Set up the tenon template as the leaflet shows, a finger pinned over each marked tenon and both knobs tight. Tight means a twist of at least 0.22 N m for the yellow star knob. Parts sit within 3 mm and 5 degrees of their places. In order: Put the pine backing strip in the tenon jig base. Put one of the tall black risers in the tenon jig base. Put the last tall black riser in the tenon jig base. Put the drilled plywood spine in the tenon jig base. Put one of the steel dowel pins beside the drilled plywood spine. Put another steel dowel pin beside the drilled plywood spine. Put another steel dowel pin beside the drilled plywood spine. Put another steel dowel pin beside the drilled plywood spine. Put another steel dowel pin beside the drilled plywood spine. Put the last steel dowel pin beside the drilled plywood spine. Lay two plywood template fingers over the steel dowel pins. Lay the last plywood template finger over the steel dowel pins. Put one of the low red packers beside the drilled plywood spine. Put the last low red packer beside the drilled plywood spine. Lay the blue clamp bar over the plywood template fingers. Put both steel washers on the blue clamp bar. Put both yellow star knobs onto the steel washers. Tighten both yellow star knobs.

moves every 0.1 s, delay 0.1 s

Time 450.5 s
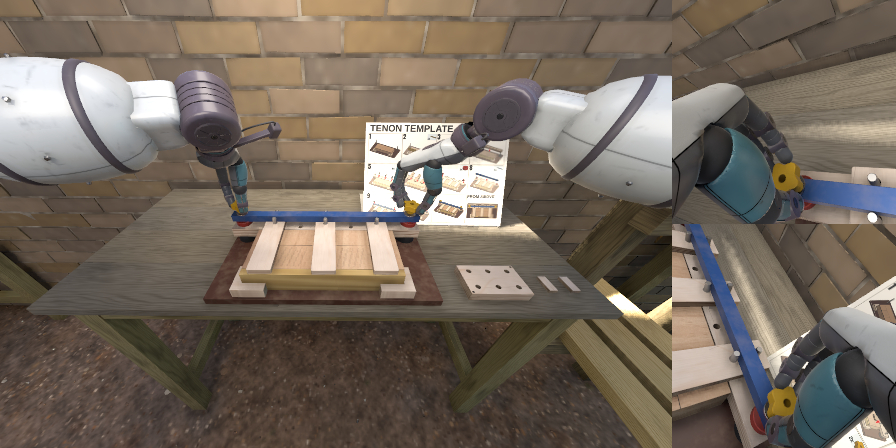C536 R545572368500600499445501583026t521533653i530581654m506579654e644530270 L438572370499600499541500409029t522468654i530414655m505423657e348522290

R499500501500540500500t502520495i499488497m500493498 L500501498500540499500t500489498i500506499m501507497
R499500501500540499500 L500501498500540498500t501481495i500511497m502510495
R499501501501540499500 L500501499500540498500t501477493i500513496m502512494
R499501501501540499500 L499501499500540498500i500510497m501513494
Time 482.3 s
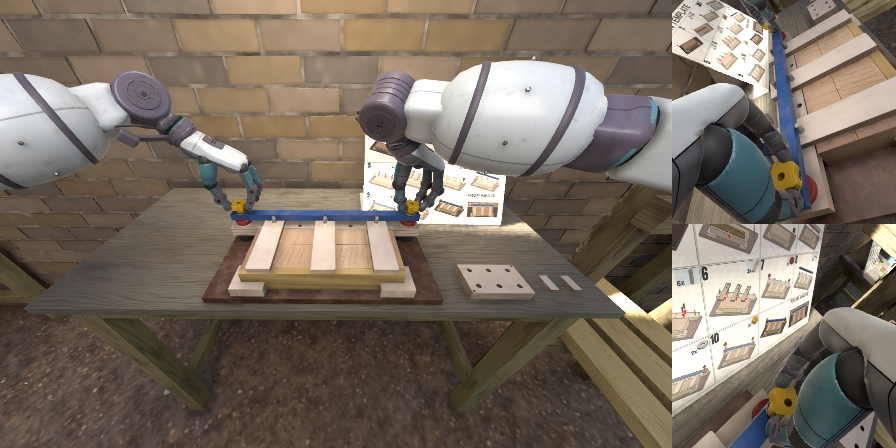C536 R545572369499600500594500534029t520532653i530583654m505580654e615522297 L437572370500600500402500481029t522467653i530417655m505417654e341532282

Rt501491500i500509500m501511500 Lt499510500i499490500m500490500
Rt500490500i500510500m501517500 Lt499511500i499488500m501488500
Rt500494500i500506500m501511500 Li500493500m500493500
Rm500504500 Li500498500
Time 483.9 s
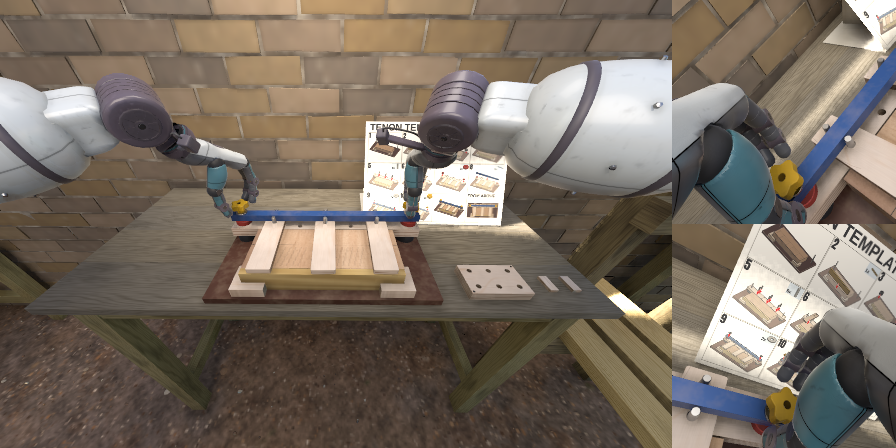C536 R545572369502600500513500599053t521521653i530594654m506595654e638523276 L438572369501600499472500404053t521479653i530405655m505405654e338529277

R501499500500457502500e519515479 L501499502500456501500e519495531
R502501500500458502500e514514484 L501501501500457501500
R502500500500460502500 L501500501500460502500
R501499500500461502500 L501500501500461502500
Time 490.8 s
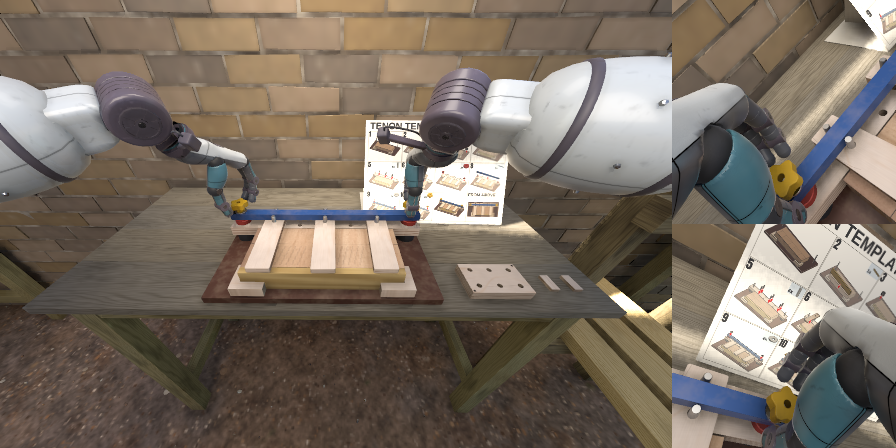C536 R545572368502600499511501599053t521521653i530594655m506594654e638523276 L438572369501600499473499404052t522478653i530406654m506406654e338529277

R502502499500457502500e519516479 L501502500500457501500e520498531
R502502501500458502500e513513485 L501501501500458502500e523495534
R501499501500460502500e507511492 L501499501500460502500e526490536
R501500500500461502500e502514499 L501500500500460502500e529491536
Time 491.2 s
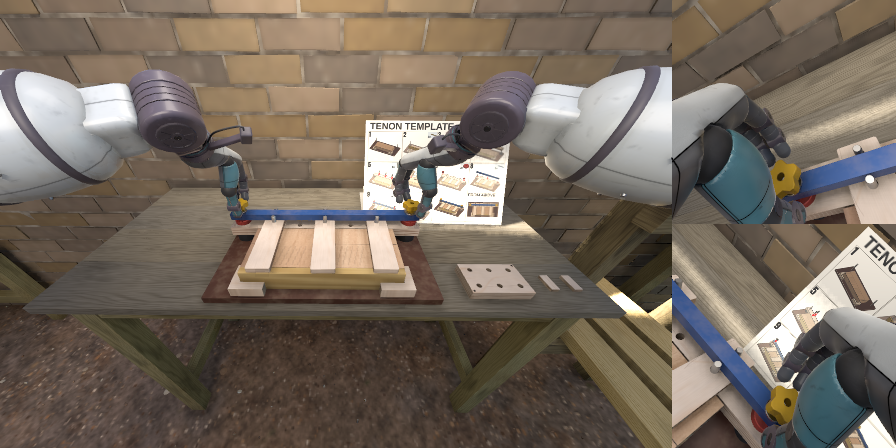C536 R545572368502600500452501588053t521521653i530594655m506594654e643528270 L438572369502600500533500405052t522478653i530406654m506406654e346527289

R501500500499461502500e498516505 L500501501499461502500e530493536
R502500501499461501500t500502500i500499500e493515511 L501500502499461502500e532485533
R501502500499464501500t500505500i500496500m500496500e489515515 L501501502499464502500t500496500i500503500m500504500e530475527
R500500501499469501500t500506500i500495500m500495500e487512516 L500499501499469502500i500504500e527469521
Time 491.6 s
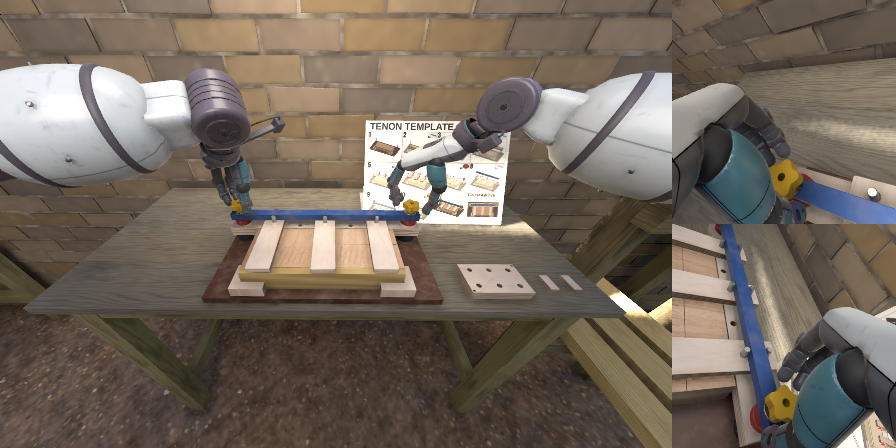C536 R545571368501600501413501550052t521522653i530594655m506594654e641533273 L438572370501600501578499437052t522478653i530406654m506406654e358521301

R500499500499479501500t500505500i500495500e490508512 L500499500499479502500t500496500i500504500m500504500e519477513
Rt500504500i500495500m500495500 Lt500496500i500504500m500504500
Rt500504500i500495500m500495500 Li500504500m500504500
Rt500504500i500495500 L499499500500500500500t500496500i500504500m499504500
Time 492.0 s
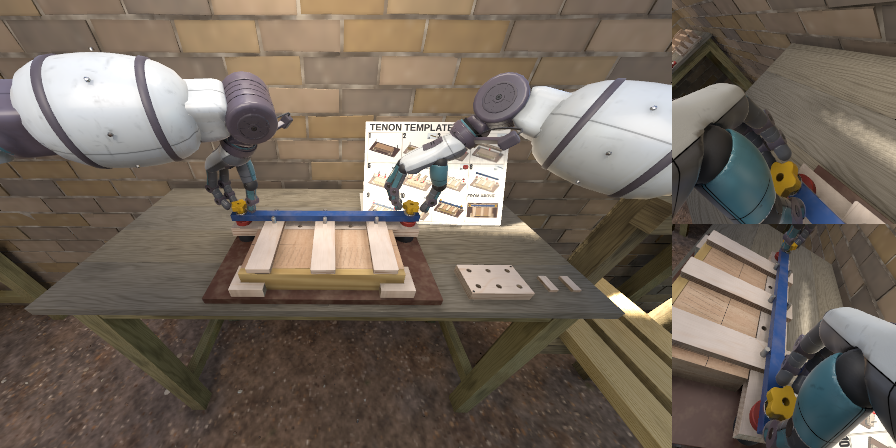C536 R545572368500600500404500527039t522528653i530587655m506588654e638536277 L438572370500600500591500458042t522473653i530411654m506411654e363516305

Rt500504500i500495500m500495500 Lt500496500i500504500m499504500
Rt500504500i500494500m500496500 Lt500496500i500504500m500504500
Rt500499500i500500499m500496500 Lt499496500i500504500m500504500
Ri500500499m500495500 Lt499496500i500504500m500504500
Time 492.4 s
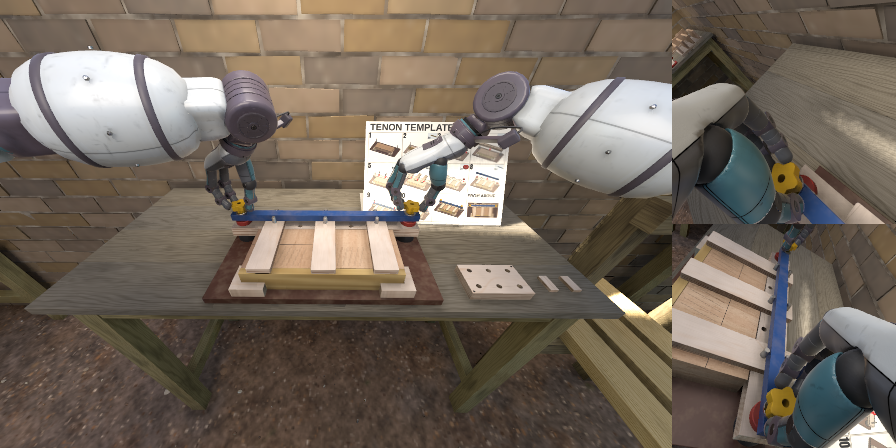C536 R545572368500600500404500527032t522531654i530584655m506582654e639536277 L438572370500600500591500458033t522469653i530416654m506416654e363516304

Lt500496500i500504500m500499500
R500501500500504500500i500501500m500495500 L501501500500504500500t500501500i500501500
R500501500500510500500m500495500 L501501499500510500500t500495499i500502500m500502500
R500501500500518500500t500502500m499500500 L500501499500518500500t501491498i500504499m500505499
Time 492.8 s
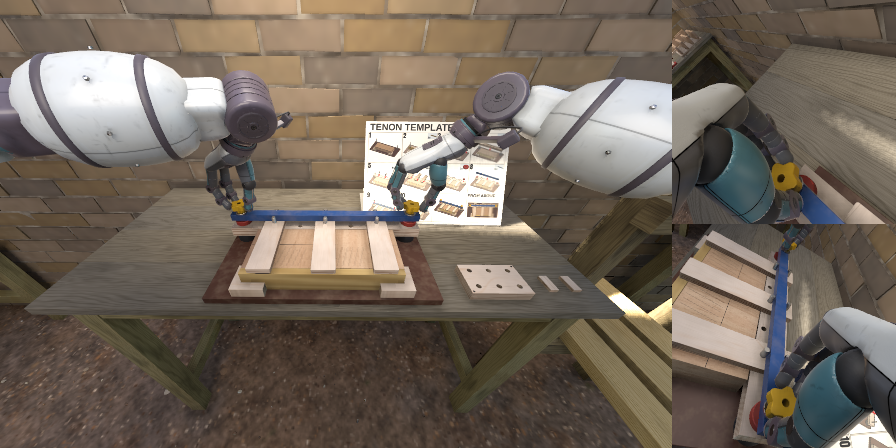C536 R545572368500600500405500531031t521530653i530585654m506578655e639536276 L438572370500600500589500454030t521467653i530418655m506416654e361516303

R500501499500526499500t500507499i500497500m500499499 L500500499500526500500t501487497i500507498
R500501499500530500500t501513497i500493498m500498498 L500500499500530500500t501487497i500508498m501505499
R500500499501531500500t501515497i500491498m501495498 L499501499500531499500
R500500500501532500500t502514497 L499501499500532499500t500487497i499509498m501506498
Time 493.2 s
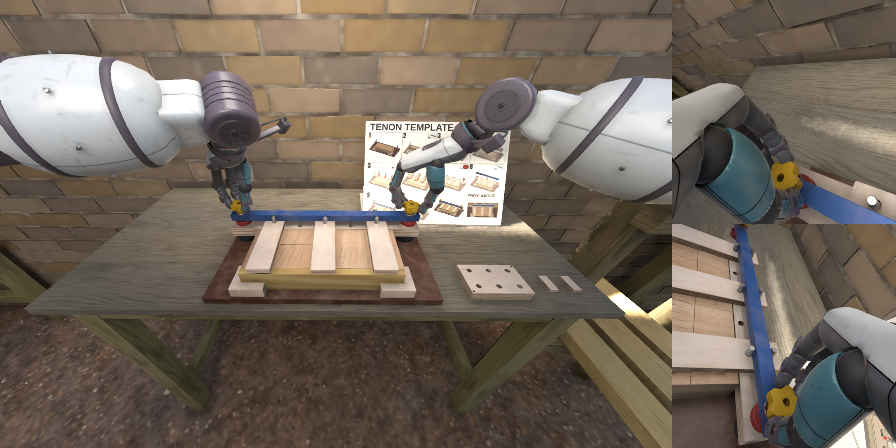C536 R545572368500600499422501563029t521532653i530584654m506578654e643532271 L438572370499600500567501425026t522465653i530419654m506417655e353519296

R499500500501532500500i500491498m500494498 L499501499500532499500
R499501500500532500500 L499501500500532499500
R499501500500532500500 L499501500500531499500
R499501500500532500500 L499501499500531498500
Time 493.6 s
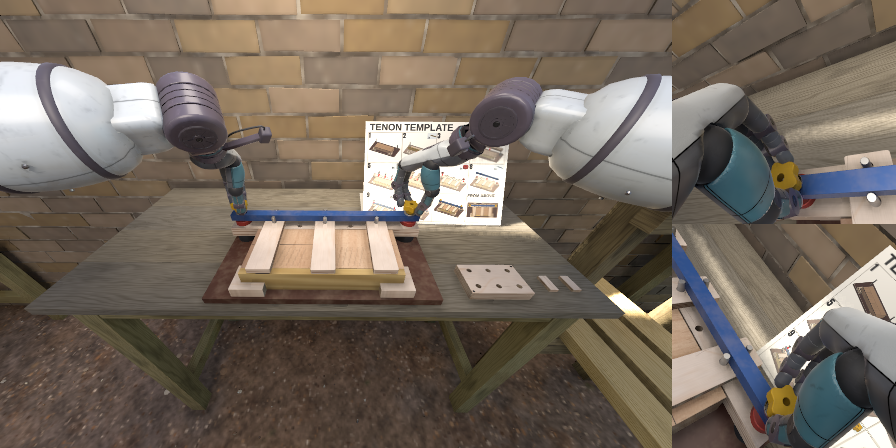C536 R545573368500600499458501591028t521533653i530584654m505578654e643529271 L438572370499600500527500404026t522465653i530420654m506418654e344524286

R498501500501531499500 L499501499500532498500
R498501500501531499500 L499501500500532499500
R498502501500532499500 L499501500500532499500
R499502501500532499500 L499501500500532499500
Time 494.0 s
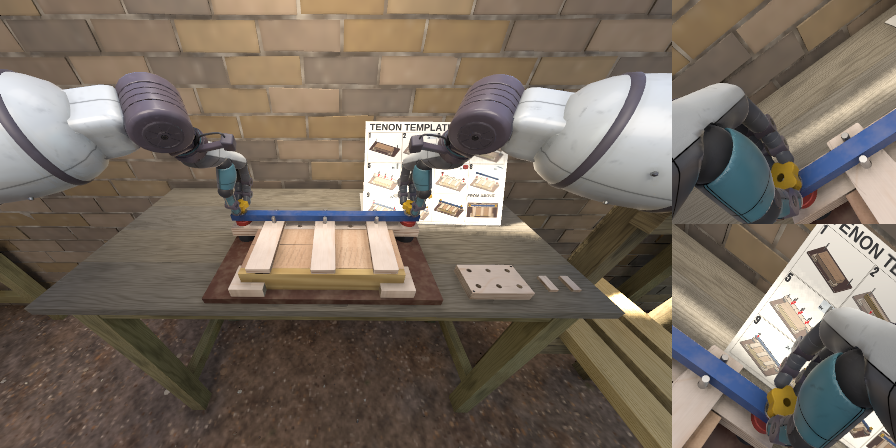C536 R545573369499600500501500600027t520533653i530583654m505578654e639527276 L438572370499600500482500402026t522465653i530419654m506418654e339528277

R499501501500532499500 L499501500500531498500
R498501501500532499500t504514497 L499501500499531498500
R498502501499532499500 L499501500499532499500
R499502501499532499500 L499501501500532499500
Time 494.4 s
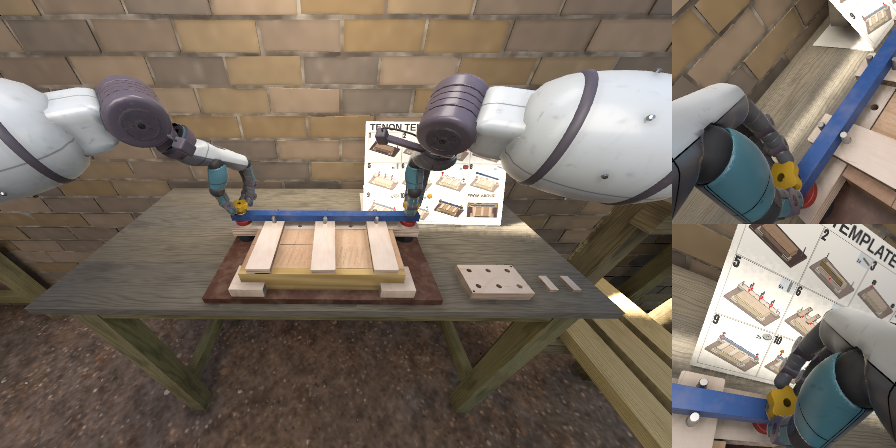C536 R545573369499600500545500589028t519532653i530583654m505578654e631526285 L438572370499600500441500419026t523465653i530419654m506418654e337531275

R499502501500533499500 L499502501500532499500
R499502501500528499500t507514497 L499501501499527499500
R500501501500500500500 L500501501500500500500t496487497
hold
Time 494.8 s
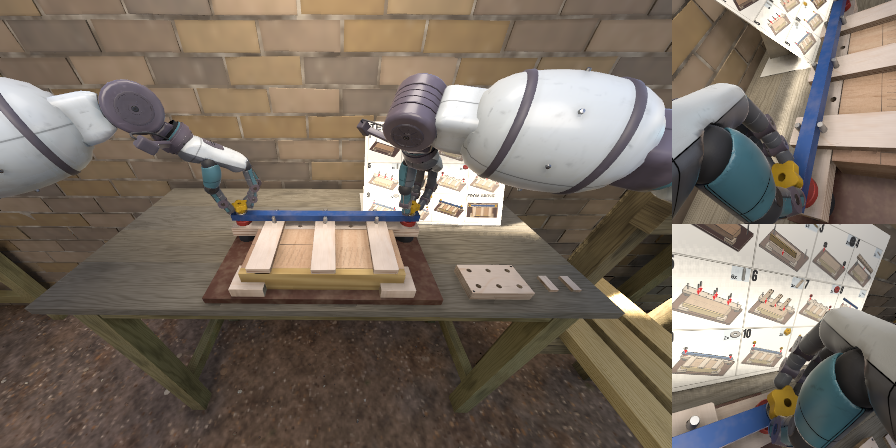C536 R545573369499600500575500566028t518532653i531583654m505579654e625526290 L438572370500600500415500447026t526465653i530419655m505419654e338532276

hold
hold
R499500501
hold
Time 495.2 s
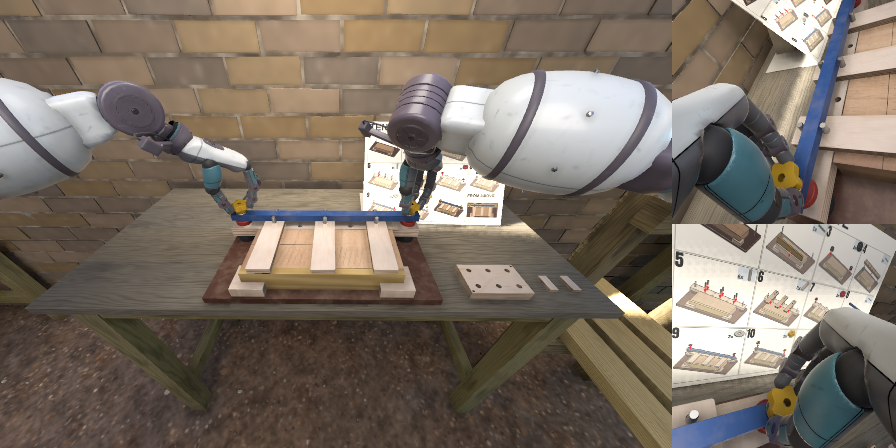C536 R545573369499600500568500574027t520532653i531583654m505577654e626527289 L438572370500600501421500438026t523465653i530419655m506418654e337532275

Rt506522494i499488497m501492497 Lt497479493i500513496m501507498
R498500501499501499500t506526493i499485496m501491497 L499500500499500500500t498475492i500516495m501509497
R498500501499502499500t507527492i499484495m501490496e495492503 L499500500499502500500t498473491i500517494m501510497
R499501501500505499500e494487503 L500500501500505500500
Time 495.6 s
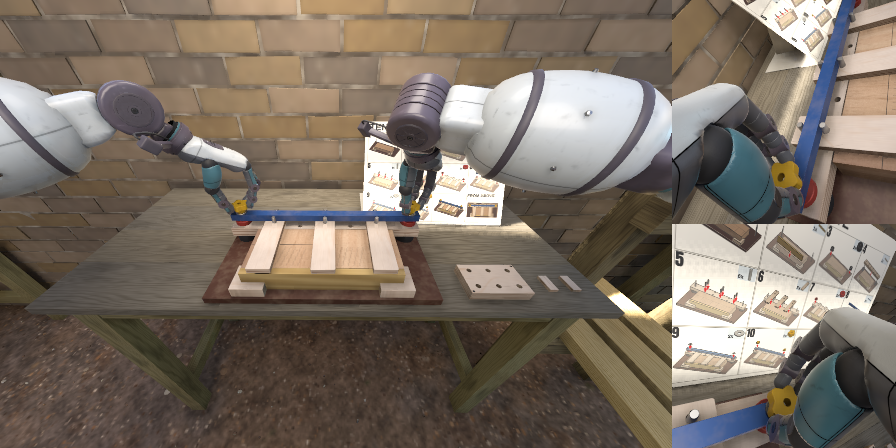C536 R545573369500600500568500573026t520533653i531582654m506577654e625526290 L438573369500600500421500439025t523464653i530420654m506419654e337532275

R499501501500507500500m501489496e493487504 L500500501500507500500
R499501501500508500500e493488504 L500501500500508500500
R499501501500508500500e493489504 L500500500500508500500
R499500501500508500500e492487504 L500500501500508500500
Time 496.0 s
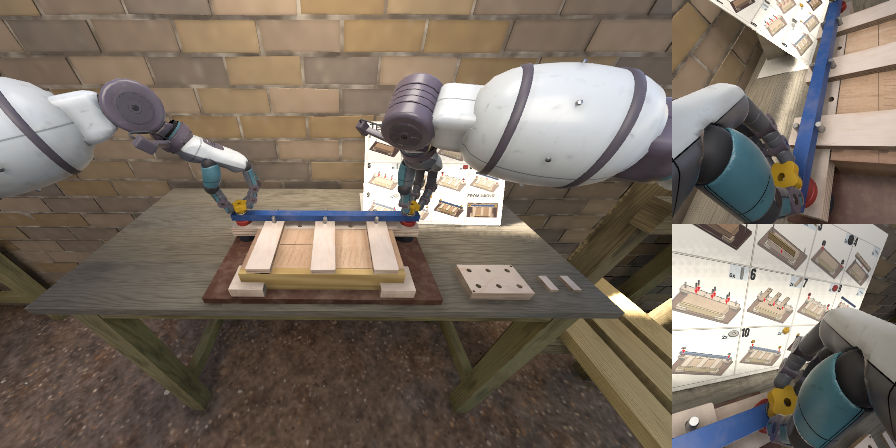C536 R545573369500600500575500567026t519533653i531581654m506577654e623521291 L438573370500600501416500447024t524464653i531420654m506419654e338532276

R499500500500507500500e493491504 L500500500499506500500
R499500501500505500500e495494503 L500500501499505500500
R499500501500503500500e495496503 Lt496474491
R499500501500503500500t509527492i498485496e496496503 L500500500500503500500
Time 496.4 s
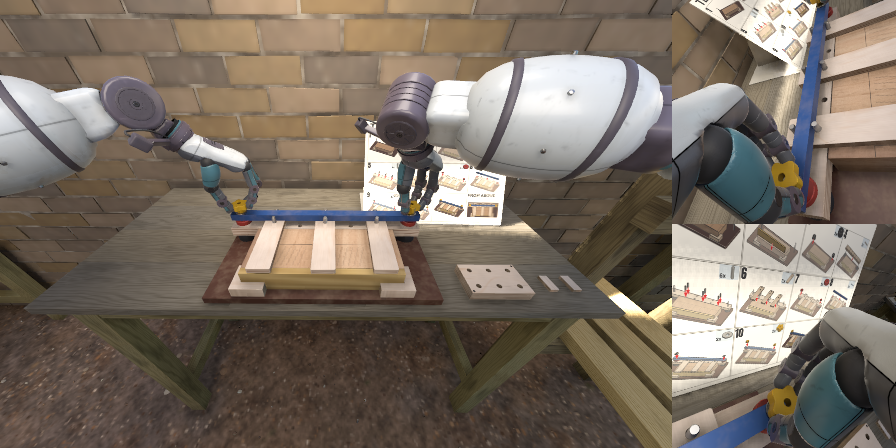C536 R545572369500600500579500562026t519533653i531581654m506578654e622517291 L438572369500600500413500452024t524464653i531420654m506419654e338532277

R499500501500503500500e496495502 L500500500500504500500
R499501501500504500500e496496503
R499501501500505500500e494494503 L500500500500505500500
R499501501500506500500e494492503 L500500500500507500500
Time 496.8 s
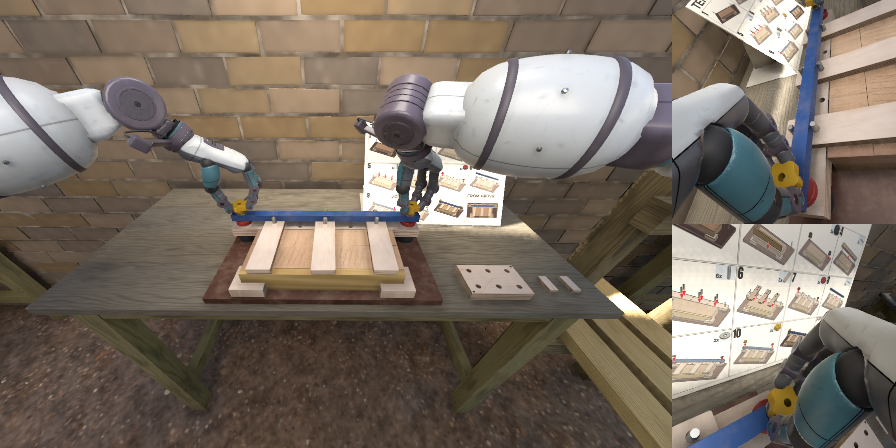C536 R545573369500600500581500559026t520533653i530582654m506578655e621516292 L438573370500600501411500455024t524464653i531420654m505419654e338532278

R499501501500507500500e491490504 L500500501499508500500t495474491
R500501501500508500500t510527492e491488504 L500500501499508500500e502501505
R500501501499509500500e491490504 L500500500500508499500
R499500501499509500500e490488504 L500500500500508500500
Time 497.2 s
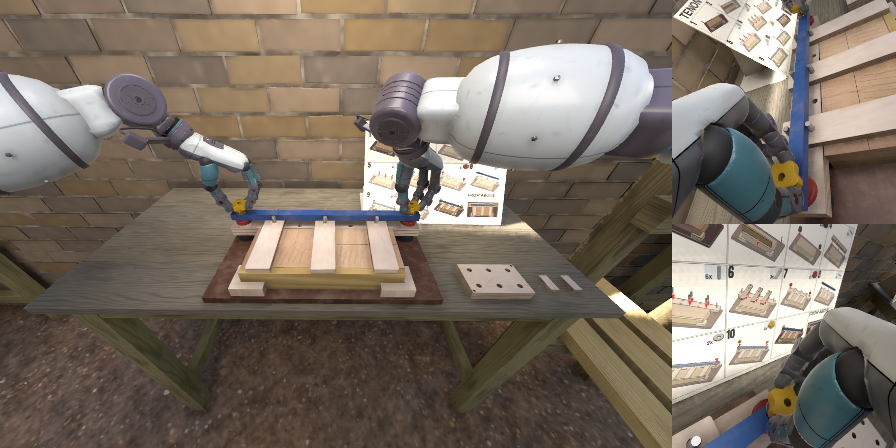C536 R545572369500600500586500551026t520533653i530582654m506577655e618511293 L438572370500600500407500464024t524464653i531420654m505419654e339532279

R499501501500507500500e492490503 L500500500500507500500
R499501501500505500500e494492502 L500500500499505500500t494475491i499517495m501510496
R500501500500504500500 L500500500500504500500
R500501501500504500500t511527492 L500500500500504500500
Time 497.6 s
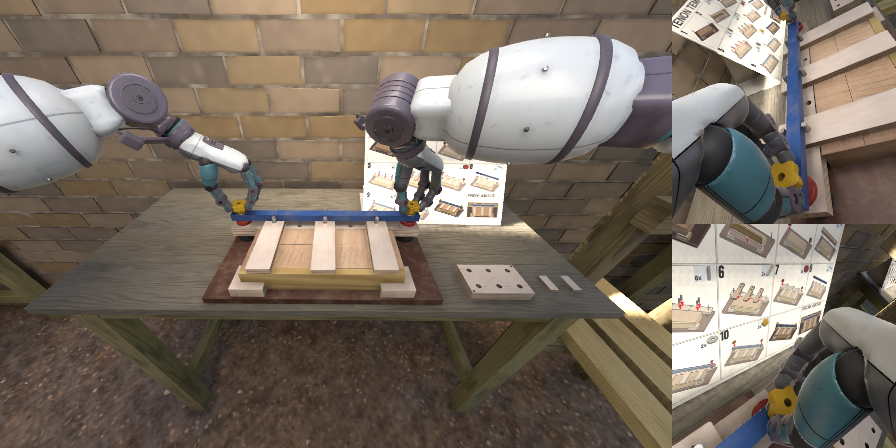C536 R545572369500600500589500545026t520533653i530582654m506578655e616508293 L438572369500600500405500470024t524464653i530420654m505419654e340532280

R499501501500504500500 L500500500500504500500
R499501501500504500500e495495502 L500500500499504500500
R500501501500505500500e494492502 L500500500499505500500t493475491
R500501501500507500500e492490502 L500500500500507500500
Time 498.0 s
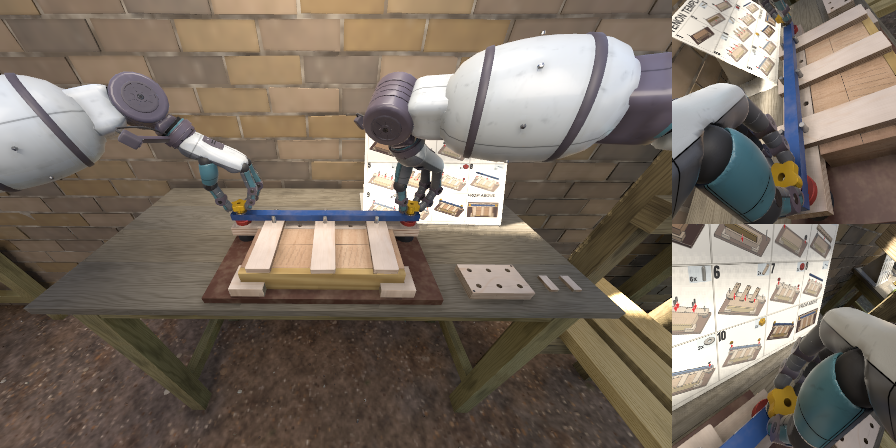C536 R545573369500600500591500542026t520533653i530582654m506578655e615506294 L438572370500600500404500474024t524464653i530420654m505419654e340533281

R500501501500508500500t512527491e491490503 L501500500500508500500
R500500501499508500500e490490503 L500500501500508500500
R500500501499507500500e492492503 L500500501500507500500
Re495497502 Lt492474491
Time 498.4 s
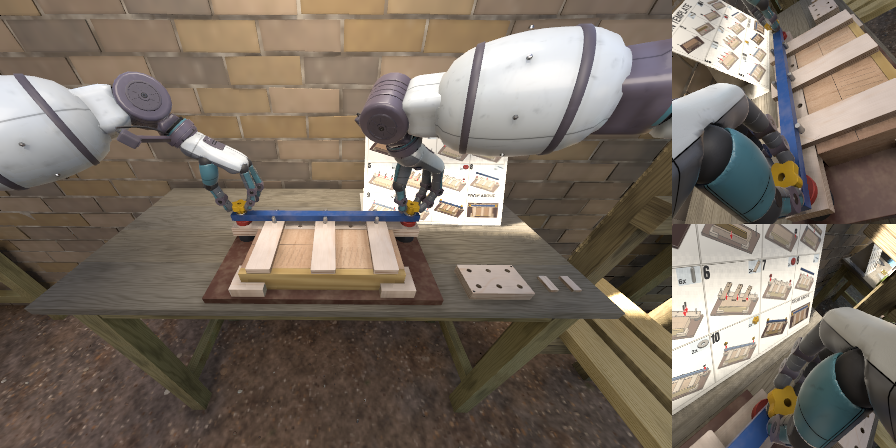C536 R545572369500600500594500534026t520533653i530582654m506577655e612502294 L438572370501600500402501482024t524464653i530420654m505419654e341533283

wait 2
Rt511526493 Lt495477493i499516495
Rt506513497i499493498m500495498 Lt495488497i500508498m501505499
Rt500500499i500501500m500499500 Lt499500500i501500500m500499500
Rt500499500m500501500 Lt500500499i500499500
